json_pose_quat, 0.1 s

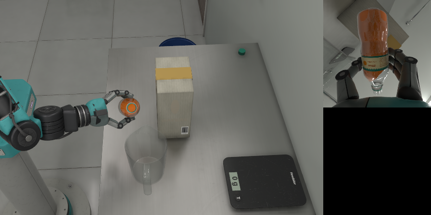R 529 -120 187, 87 41 -26, -15 73 67, 48, tips 0 -35 121, 19 27 123, 0 28 123, -19 27 123. Camera 600 -778 976, 3 63 -77, 100 -5 -1
{"arm": {"position": [0.529, -0.120, 0.187], "rotation": [0.502, 0.129, 0.782, 0.345], "gripper": 0.048, "thumb": [0.000, -0.035, 0.121], "index": [0.019, 0.027, 0.123], "middle": [0.000, 0.028, 0.123], "ring": [-0.019, 0.027, 0.123]}}

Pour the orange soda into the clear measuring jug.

{"arm": {"position": [0.538, -0.128, 0.190], "rotation": [0.467, 0.205, 0.766, 0.392], "gripper": 0.033, "thumb": [0.000, -0.012, 0.116], "index": [0.019, 0.013, 0.120], "middle": [0.000, 0.014, 0.120], "ring": [-0.019, 0.014, 0.120]}}
